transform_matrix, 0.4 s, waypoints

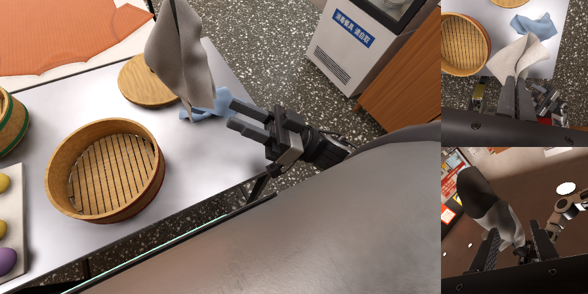R 295 -148 998, 57 74 35, -82 51 27, 43. L 414 -98 1173, 0 0 -100, -17 -99 0, 2. Base. Head -25 62. Camera 98 -27 1304, 43 -20 -88, -42 -91 0
right matrix: -0.021 -0.819 0.574 0.295 0.445 0.506 0.739 -0.148 -0.895 0.271 0.354 0.998; gripper: 0.043
left matrix: 0.986 -0.167 -0.001 0.414 -0.167 -0.986 0.001 -0.098 -0.001 -0.001 -1.000 1.173; gripper: 0.002
base: 0.000 0.000 0.000
head: -0.435 1.082

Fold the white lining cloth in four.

right matrix: 0.046 -0.726 0.686 0.308 0.429 0.634 0.643 -0.129 -0.902 0.265 0.341 1.005
left matrix: 0.986 -0.167 0.000 0.414 -0.167 -0.986 0.001 -0.098 -0.001 -0.001 -1.000 1.173; gripper: 0.000
